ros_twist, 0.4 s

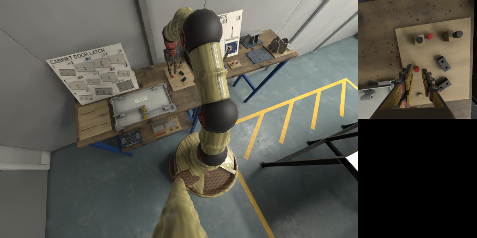R 668 -95 61, 0 0 -100, -18 -98 0, 21. Base. Camera 31 165 755, 35 -18 -92, -44 -90 0

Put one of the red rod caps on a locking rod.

twist: {linear: {x: 0.001, y: -0.002, z: -0.049}, angular: {x: 0.00, y: 0.00, z: 0.02}}
gripper: {position: 0.021}
cmd_vel: {linear: {x: 0.000, y: 0.000}, angular: {z: 0.000}}
